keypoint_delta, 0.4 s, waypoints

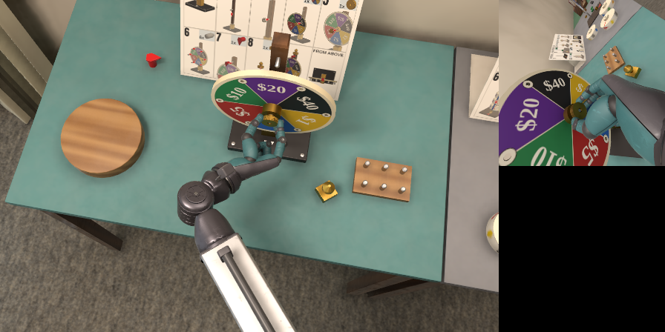R 38 902 396, 18 -1 98, 88 44 -16, 26, tips 14 27 122, 23 69 123, 6 68 123, -8 28 64, -17 31 56. Base. Camera 1131, 0 95 32, 100 0 0

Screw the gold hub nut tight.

R501498499533491495466512507t504514496i499493499m500493497r500500499l500500501 B500499500
